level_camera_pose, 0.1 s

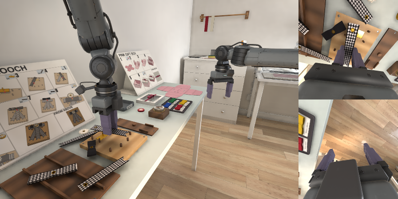R 354 270 796, 0 100 0, 98 0 18, 94. L -134 279 483, 0 100 0, 34 0 94, 26. Base. Camera 344, 0 34 94, 100 1 0
R588568449500600500598500518094 L467570371500600500534500594026 B500500500

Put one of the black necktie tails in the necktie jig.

R588567449 L466570369500600500548500588023
